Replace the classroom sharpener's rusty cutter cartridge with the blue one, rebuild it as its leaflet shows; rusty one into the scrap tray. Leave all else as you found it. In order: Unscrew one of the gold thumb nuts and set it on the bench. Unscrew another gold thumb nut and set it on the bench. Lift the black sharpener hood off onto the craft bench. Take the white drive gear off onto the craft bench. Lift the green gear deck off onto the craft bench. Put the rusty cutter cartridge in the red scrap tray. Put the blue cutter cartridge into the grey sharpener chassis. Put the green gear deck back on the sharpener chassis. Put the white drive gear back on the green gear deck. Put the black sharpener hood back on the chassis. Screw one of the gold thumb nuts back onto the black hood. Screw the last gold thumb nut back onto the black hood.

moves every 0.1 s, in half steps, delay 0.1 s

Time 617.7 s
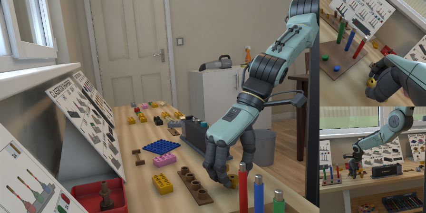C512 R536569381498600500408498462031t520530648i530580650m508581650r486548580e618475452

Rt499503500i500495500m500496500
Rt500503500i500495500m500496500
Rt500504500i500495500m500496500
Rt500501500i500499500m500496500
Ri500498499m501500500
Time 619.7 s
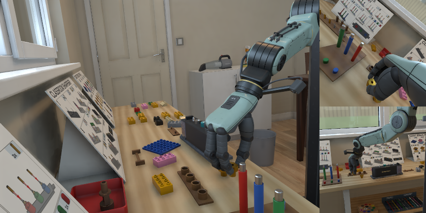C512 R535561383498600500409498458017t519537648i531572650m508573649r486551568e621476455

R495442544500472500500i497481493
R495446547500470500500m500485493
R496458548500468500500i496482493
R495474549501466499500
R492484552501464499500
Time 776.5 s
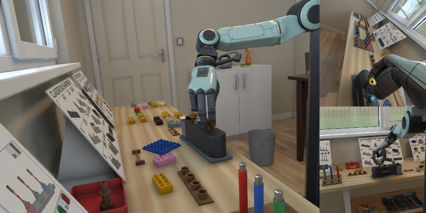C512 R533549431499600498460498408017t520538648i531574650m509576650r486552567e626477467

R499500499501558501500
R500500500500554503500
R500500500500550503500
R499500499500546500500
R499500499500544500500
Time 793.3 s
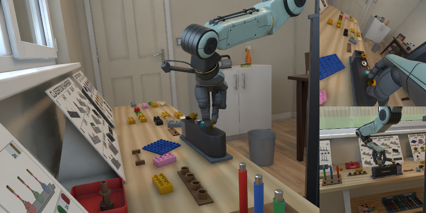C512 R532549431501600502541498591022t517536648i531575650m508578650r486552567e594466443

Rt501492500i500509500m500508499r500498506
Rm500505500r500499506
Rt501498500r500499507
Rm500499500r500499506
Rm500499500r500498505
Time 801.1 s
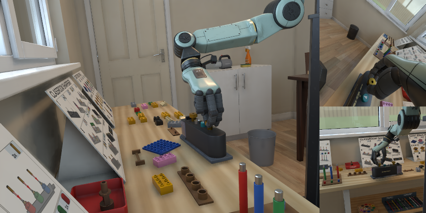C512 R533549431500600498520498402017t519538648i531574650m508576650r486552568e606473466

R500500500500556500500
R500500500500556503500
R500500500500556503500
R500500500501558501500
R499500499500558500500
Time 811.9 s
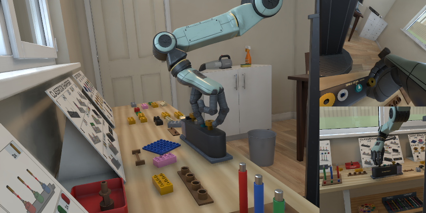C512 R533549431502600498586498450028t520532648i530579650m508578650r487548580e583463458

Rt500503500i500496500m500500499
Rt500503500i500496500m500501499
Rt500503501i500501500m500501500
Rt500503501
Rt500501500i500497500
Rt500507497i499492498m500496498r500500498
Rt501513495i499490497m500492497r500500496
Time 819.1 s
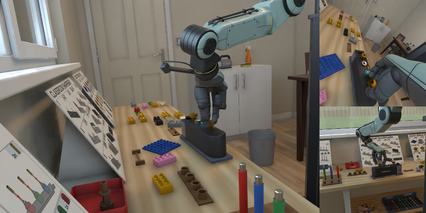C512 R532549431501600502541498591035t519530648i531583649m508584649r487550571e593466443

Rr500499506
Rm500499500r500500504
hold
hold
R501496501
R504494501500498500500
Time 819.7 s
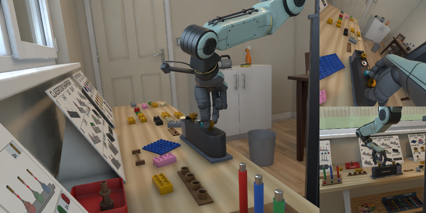C512 R532549431502600502541497591038t519527649i531585650m508585650r487549579e593466443

R504496501500482500500
R501498501500462500500
R500500500500440500500
R500500500500422500500
R503500500500416500500
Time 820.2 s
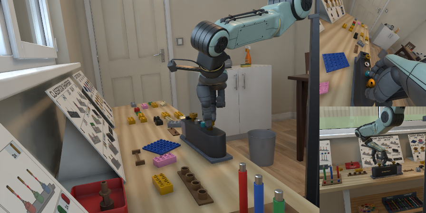C512 R532548431501600502515498599038t519527649i531585650m508585650r487549579e601469446

R503500500499414501500
R500502500500414503500
R500502500500414503500
R500500500499416501500
R501500501499420501500
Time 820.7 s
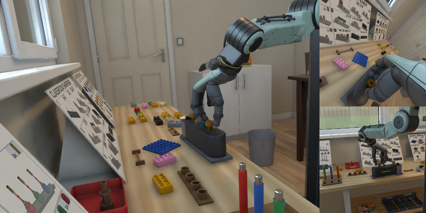C512 R532548431500600503438498579038t519528649i531585650m508585650r487549579e622476459

R500500500499428501500
R500500500499436501500
R500500500497442503500
R500502500497446503500
R500502500499450501500
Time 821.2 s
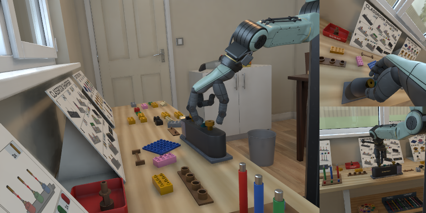C512 R532548431499600502403498523038t519528649i531585650m508585650r487549579e637477469

R500500500499454501500
R500500500499456501500
R500500500499456501500
R500498500499458501500
R500500500499458499500
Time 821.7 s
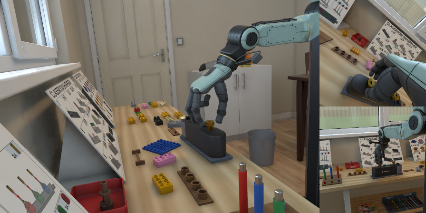C512 R532548430497600501402498478038t519528649i531585650m508585650r487549579e641477470

R499500501499456499500
R499500501500456500500
R500500500500454500500
R500500500500454500500
R499498501500450500500
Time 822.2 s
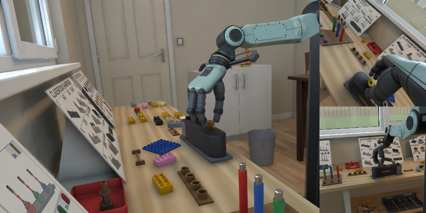C512 R533548430498600499420498440038t519528649i531585650m508585650r487549579e638477468

R499500501500444500500
R499500501499440499500
R500502500500434497500
R500500500501428499500
R500500500501422499500
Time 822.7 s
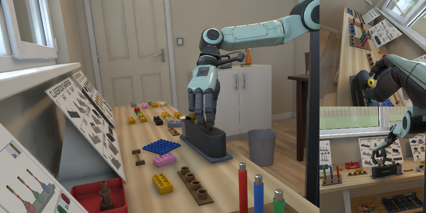C512 R533548430498600498463497407038t519528649i531585650m508585650r487549579e625477467

R500500500501416499500
R500500500500414497500
R500500500500414497500
R499500501503414497500
R500500500503414497500
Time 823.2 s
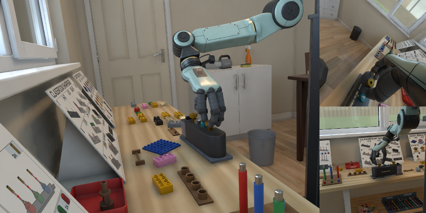C512 R533548431499600496539497408038t519528649i531585650m508585650r487549579e601472465

R500498500501424499500
R500498500501440499500
R501502501503462497500
R500506503503484500500
R500506503
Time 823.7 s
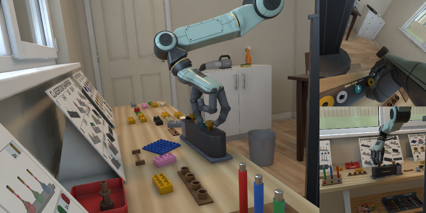C512 R533548431502600497586497448038t519528649i531585650m508585650r487549579e584464459

hold
hold
Rt500503500i500499500m500498500
Rt500506500i500496500m500495500
Rt500506500
Rt500505500i500496500m500495500
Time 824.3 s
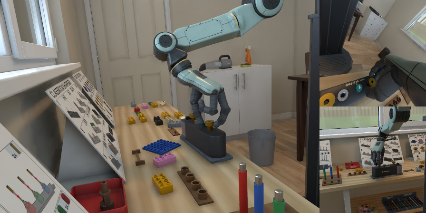C512 R533549431501600498586498450033t519530649i531583650m508583650r487549579e584464458

Rt500505500i500496500m500495500
Rt500505500i500496500m500495500
Rt500505500i500496500m500500499
Rt500500499i500496500m500501499
Rt500503499i499500500m500498500
Rt501516495i498494498m500491498r500500499
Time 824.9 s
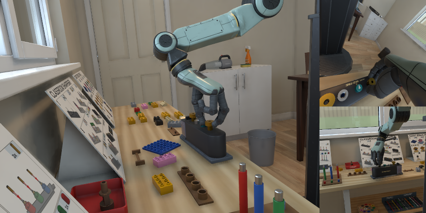C512 R533549431501600498586498449022t520536649i531577650m508579650r487549579e584464458

Rt503527491i498489496m499486495r500500496
Rt503528490i498488496m499486494
Rt502528490i498488496r500500496
R500498500500502500500i498488496m499486494r500500497
R500498500500510500500t502528489r500500497
R501498499500518500500t503529489i498487496m500485494r500501497
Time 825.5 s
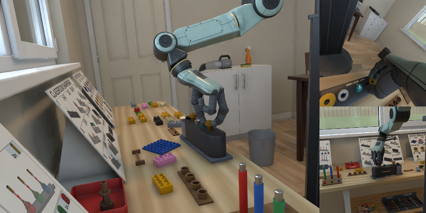C512 R533549432501600498586498449018t520539648i530576649m508577650r487549574e584464458

R501498499500530500500r500501497
R501500499500540500500t503533487i498485495m500483493r500501497
R501500499500544500500t504535485i498484494m499482492r500501497
R501500499500544500500
R501500499500544500500t504536485r500502498
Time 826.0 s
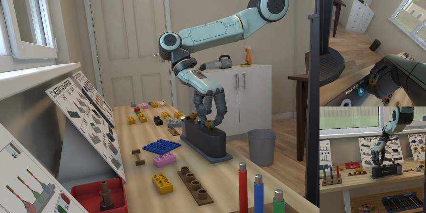C512 R533549431501600498567498426018t520539648i531575649m509577650r487550569e591468462

R501500499499544501500
R501500499499544501500
R501500499500544500500
R499500499500544500500
R499500499499544501500
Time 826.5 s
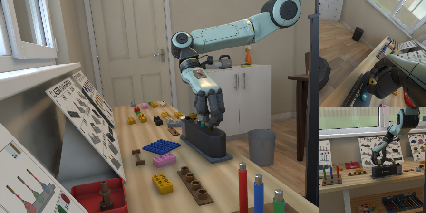C512 R533549431500600498531498405017t519539649i531574649m508577650r487552567e603472465

R499500499499544501500
R499500499501544501500
R500500497501544501500
R500500497500544500500
R499500499499544501500
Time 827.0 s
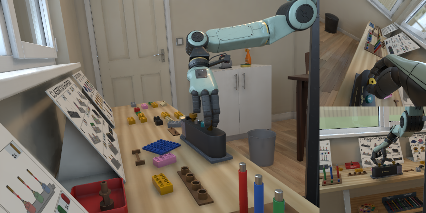C512 R534549431499600498489498401017t519539649i531574649m508577650r487552567e617476467

R499500499500544503500
R497500497501544501500
R497500497500544500500
R499500499499544501500
R499500499500544503500
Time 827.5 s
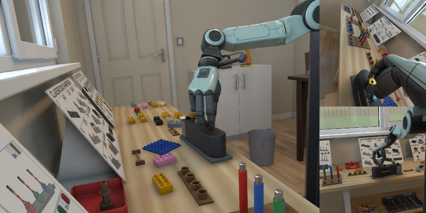C512 R534549430499600498449498414017t519539649i531574649m508576650r487552567e629477467

R497500497501544501500
R497500497501542501500
R496500499501542501500
R497500500500544500500
R497498500500544500500
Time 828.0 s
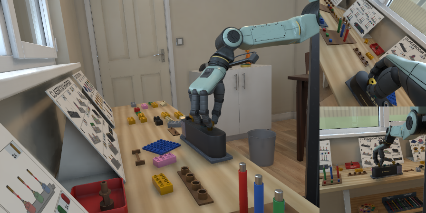C512 R533549430498600499418498442017t519539649i531574649m508576650r487552567e639477469

R497500500501542501500
R497500500501542501500
R497500500501542501500
R497500500501542501500
R497500500501542501500
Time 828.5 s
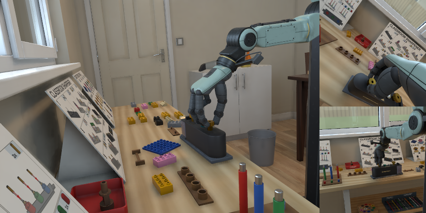C512 R533549430498600500402498480017t518539648i531574649m508576650r487552567e642477470

R496500501500536500500t507536484m499482492
R496500501501528499500
R496500501503516500500
hold
hold
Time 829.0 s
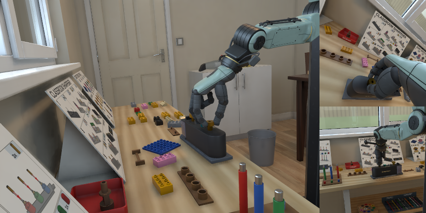C512 R533549430497600501400497509017t518539648i531574649m508576650r487552567e639477470

R496500501500508500500
R496500501500518500500
R496500501501526499500
R496500501501534499500
R496500501501538499500
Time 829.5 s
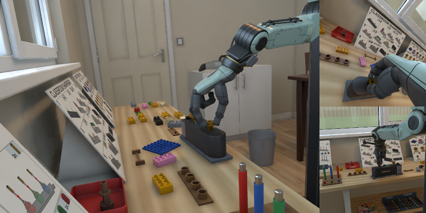C512 R533549430498600501402497521017t518539648i531574649m508576650r487552567e638477470

R496500501503536500500
R496500501503530500500
R496500501501522499500
Rt508536485m499482492
R497500503
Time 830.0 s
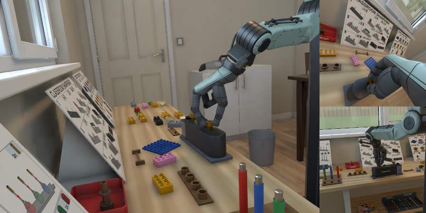C512 R533549430498600501413497549017t518539648i531574649m508576650r487552567e632477466

hold
hold
R497500503501508499500
R497500503501516499500
R497500500501524501500
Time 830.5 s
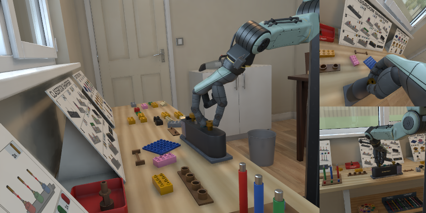C512 R533549430498600501415498552017t519539648i531574649m508576649r487552567e631477466

R497500500501530501500
R496500501501532499500
R496500501501532499500
R497500503501528499500
R497500503501520499500
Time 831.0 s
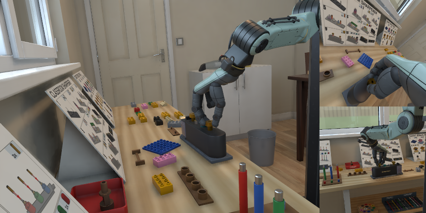C512 R532549430498600502432497573016t518539648i531574649m508576649r487552567e625477461

R499500501501510499500
hold
hold
R497500503501510499500
R497500503501522499500
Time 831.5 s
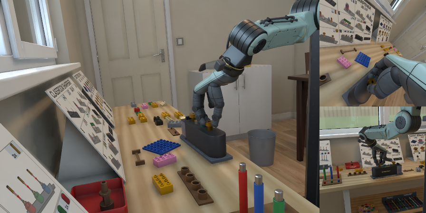C512 R532549430499600502439498579016t518539648i531574649m508576649r487552567e623476459

R497500503501532499500
R497500503501540499500
R497500503501536499500t510536484
R499498501501526499500
R500498503501514499500
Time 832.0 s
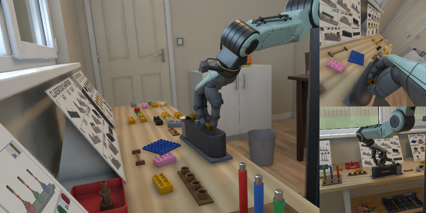C512 R532549430499600502463498593016t516539648i531573649m508576649r487552567e615475453

R500500503501506499500
hold
hold
R499500504500510500500t512536484m499481491
R499498504500522500500
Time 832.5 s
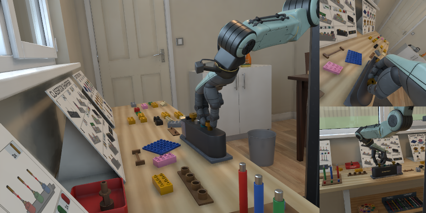C512 R532549430500600503469497595016t516540648i531573649m508576650r487552567e613474452

R499498504500534497500
R499500504500542497500
R499498504501538499500
R500498503501528499500t514536484
hold
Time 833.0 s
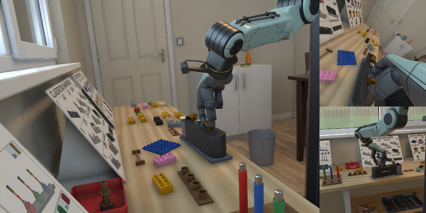C512 R532549430500600502497498600015t515540648i531572648m507576649r487552567e605471448

hold
R501498504500504500500t516536484
hold
hold
R501498504501512499500
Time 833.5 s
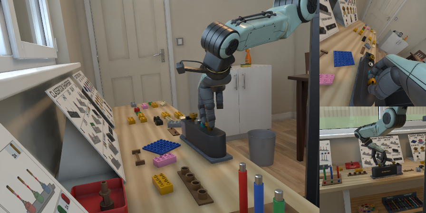C512 R532549430500600502503498600015t515540648i531572648m507576649r487552567e604471447

R501498504501522499500
R501500504500534500500t517536484
R501498504499542499500
R501498504500538497500
R500500503501530499500
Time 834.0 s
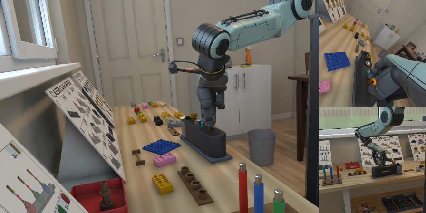C512 R532549431501600502525498597015t515540648i532572648m507577650r487552567e598468444

R503498503501518499500t518537484m500480491
hold
R506500500499504499500t501528488i497489496m500478490
Rt490513494i498489497m500486494
Ri499488496m499486494
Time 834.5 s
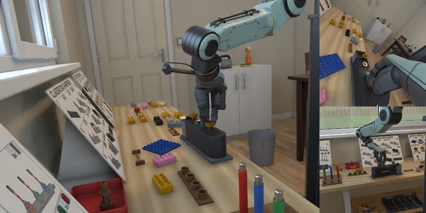C512 R532550432502600502538497593000t535562641i529569647m508571648r487552567e594466444

Rt490514493i499487496m499485494
Rt492511494i499489496m499487494r500499501
R502498490t492496501i499498499m500496497r500498504
R500498492t488475506i500512501m500509500r500497508
Rt487464508i501517502m500516502r500499506
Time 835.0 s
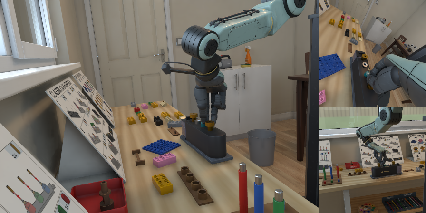C512 R532550432501600502538497592000t534561641i530569648m508571648r487551569e594466444

Rt485460508i501515501m500516502r500499507
Rt483459507i501509501m500508501r500499506
Rt489481500
Rt498500500m500499500
Rt503508500i499502501
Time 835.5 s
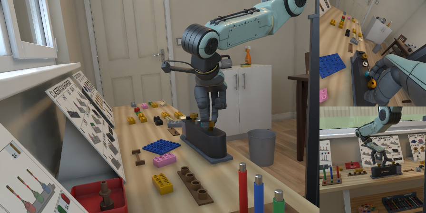C512 R532549431501600502538497592051t516517649i531586650m508587650r487548580e594466443

hold
Rt502504500
Rt501502500i500504500
hold
R504502501
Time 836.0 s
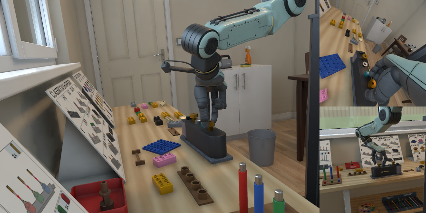C512 R532549431501600502538497592042t519525649i531585650m508587650r487548580e594466443

R506496503i500504501
R506492503499492499500
R503494500500476500500i500499500
R501498499500456500500i500497500
R500500500500434500500
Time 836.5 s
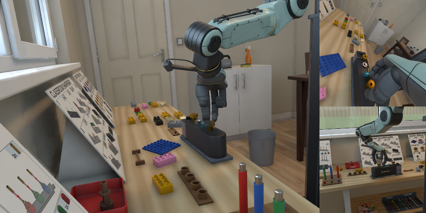C512 R532548431501600502530498595043t519525649i531589650m508587650r487548580e597468444

R500500500500420500500i500499500
R501500501500414500500
R501500501500414503500
R500502500500414503500
R500502500500414503500
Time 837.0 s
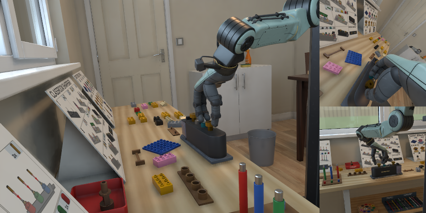C512 R532548431501600503459498591042t520525649i531587650m508587650r487548580e616475455

R500500500499418501500
R501500501499424501500
R500500500499434501500
R500500500499440501500
R500500500497444503500
